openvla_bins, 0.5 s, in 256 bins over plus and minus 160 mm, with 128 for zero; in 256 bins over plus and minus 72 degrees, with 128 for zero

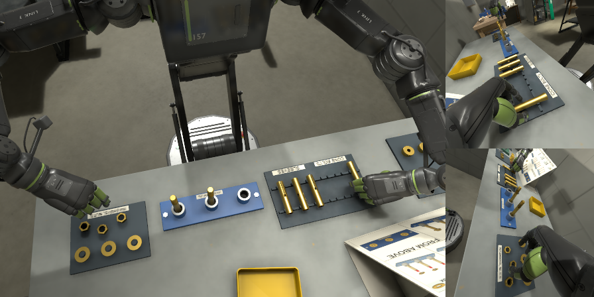R -310 121 683, -1 47 88, 96 26 -13, 34, tips 15 13 124, 15 80 126, 6 43 74, -10 40 66, -21 39 60. L 387 96 808, -9 14 99, 97 -19 11, 14, tips 15 -26 125, 15 -67 125, 6 -43 74, -10 -40 66, -22 -39 59. Base. Camera 786, 1 -47 -88

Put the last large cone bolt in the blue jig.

128 128 128 128 128 128 89 128 128 128 128 128 128 128 128 128 128 128 128 128 128 128 127 128 129 128 128 128 39 128 128 128 128 128 128 128 128 128 128 128 128 128 128 128 128 128 128
